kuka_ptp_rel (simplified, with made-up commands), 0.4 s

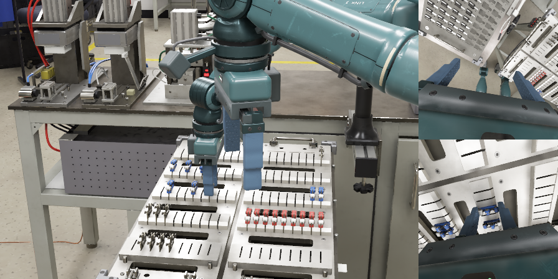R joints 90 53 -118 84 -87 63 -131, 489 -351 833, 0 0 -100, 32 95 0, 39. L joints 100 31 -80 77 -85 106 -133, 530 174 1118, 0 0 -100, 0 -100 0, 110. Torso joints 412. Base. Camera 681 889 1432, -14 -92 -37, -99 16 -2

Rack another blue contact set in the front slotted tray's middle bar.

R: PTP_REL {A1 3.02, A2 1.34, A3 0.06, A4 2.20, A5 0.56, A6 2.53, A7 0.38}
R: GRIP(0.0)
L: PTP_REL {A1 -0.29, A2 0.17, A3 -0.10, A4 0.32, A5 -0.13, A6 -0.31, A7 0.09}
SET_torso({t1 3.1})
